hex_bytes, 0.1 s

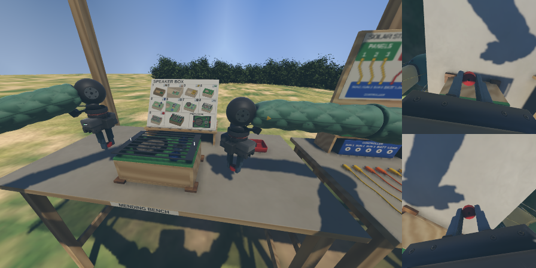R 122 319 398, 0 100 0, 63 0 -77, 27. L -387 273 488, -1 100 0, 20 0 98, 27. Camera 398, 0 42 91, 100 0 0

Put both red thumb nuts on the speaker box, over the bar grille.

7E37B17BB7FE80371CE8D72E84B7617FA7E473FE8A
